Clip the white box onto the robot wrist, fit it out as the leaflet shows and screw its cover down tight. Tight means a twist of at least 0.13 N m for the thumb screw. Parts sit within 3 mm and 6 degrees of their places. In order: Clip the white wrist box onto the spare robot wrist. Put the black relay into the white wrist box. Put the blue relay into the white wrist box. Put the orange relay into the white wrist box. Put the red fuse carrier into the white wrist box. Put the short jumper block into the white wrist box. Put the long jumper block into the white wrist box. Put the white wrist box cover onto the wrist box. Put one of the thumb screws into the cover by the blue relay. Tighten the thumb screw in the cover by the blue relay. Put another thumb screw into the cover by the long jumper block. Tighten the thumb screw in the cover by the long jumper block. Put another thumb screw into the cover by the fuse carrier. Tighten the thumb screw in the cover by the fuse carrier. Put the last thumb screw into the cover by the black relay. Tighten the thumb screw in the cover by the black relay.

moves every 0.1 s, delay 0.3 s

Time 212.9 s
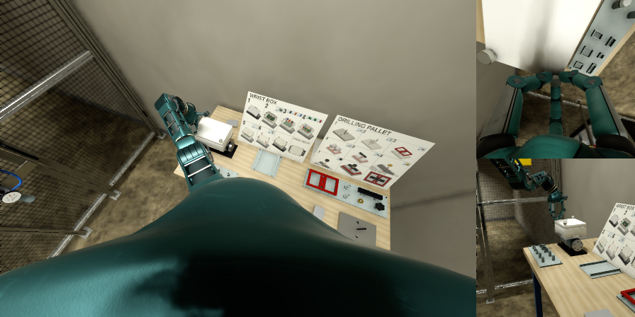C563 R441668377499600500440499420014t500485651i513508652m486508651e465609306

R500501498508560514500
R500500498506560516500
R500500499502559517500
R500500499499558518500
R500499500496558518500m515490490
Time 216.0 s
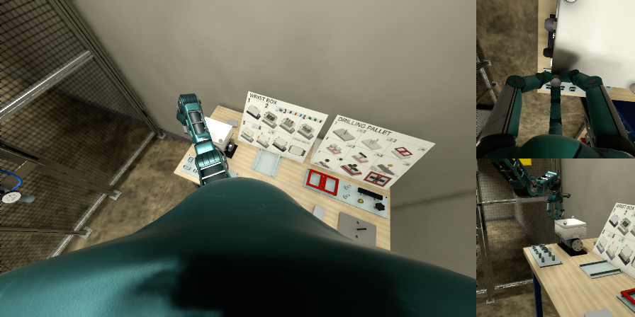C563 R441668376500600500571500429017t500484652i514508653m485509651e478619303

R501500501500444500500t500496499i503502499m498501500
R500500501500440500500t500498499i502501499
R500499500503440501500t500499500i502501500m499501500
R500498500507440502500t500499501m498501501
R501498499512440501500i502501501
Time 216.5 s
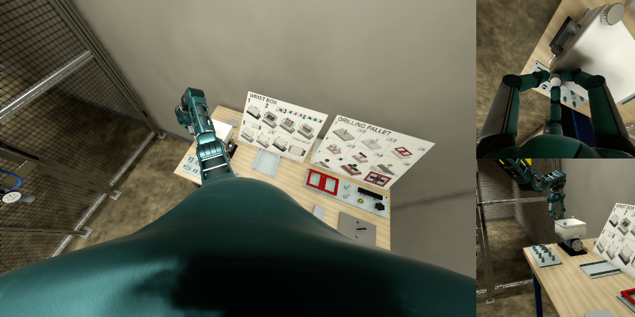C563 R441668377501600500598499482025t500479651i518510652m482510651e479613309

R500498498515440500500t500499501
R500499497516440497500
R500499498515441494500t500499500
R500499498513442491500
R500498499512442488500
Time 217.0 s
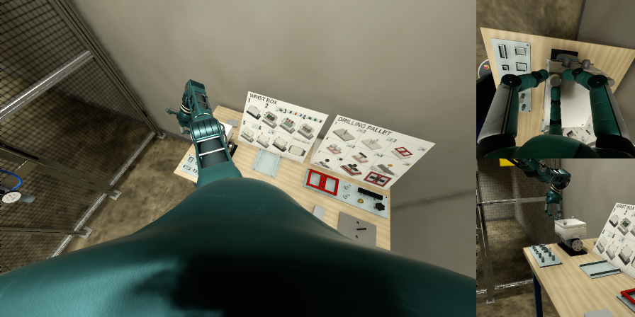C563 R441667377493598517563491577028t500478652i520511653m481511652e477598319

R500498499510442485500
R500500499508442484500
R499500500506443483500
R499501501504443483500
R499500502501442483500
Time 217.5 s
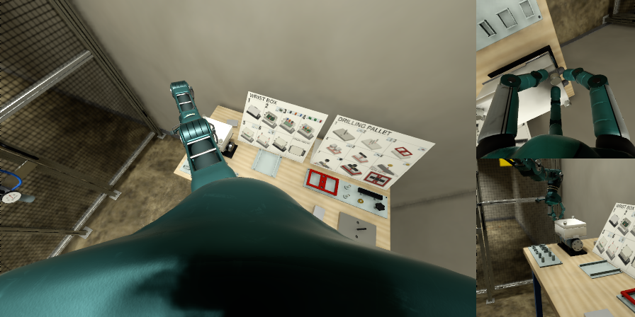C563 R441667376487595527463470588029t500477652i520511653m481511652e470597317

R499501502498441483500
R498500502495441484500
R499501502493440486500
R499500503492440489500
R499501502492440492500
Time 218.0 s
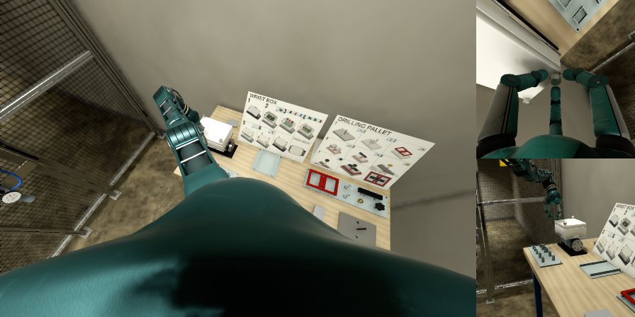C563 R441667376491598516401489510029t500477652i520511653m481511652e463596313

R499501501495441495500
R501501500499442498500
R502500499500442500500
R502500500501441500500
R501500501501457500500
